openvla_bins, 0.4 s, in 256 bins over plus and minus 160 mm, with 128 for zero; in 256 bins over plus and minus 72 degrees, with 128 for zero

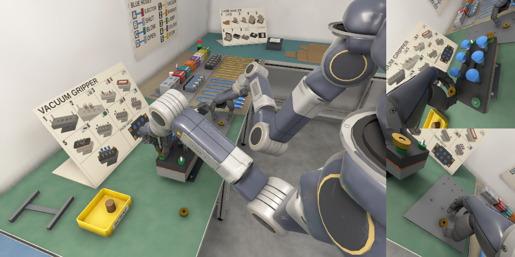R 123 -51 1046, -1 82 58, -95 -18 24, 37, tips 15 21 124, 24 73 125, 6 72 125, -10 41 66, -21 39 59. L -92 65 728, -1 82 57, 46 51 -73, 18, tips 15 -30 124, 24 -62 125, 6 -64 125, -10 -43 56, -22 -42 51. Base. Camera 1411, 0 -82 -57

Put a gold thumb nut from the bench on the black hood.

128 128 128 128 128 128 97 128 128 128 128 128 128 128 128 128 128 128 128 128 128 128 128 129 128 128 129 128 57 127 145 133 129 118 130 129 118 131 128 128 128 128 128 128 128 128 128
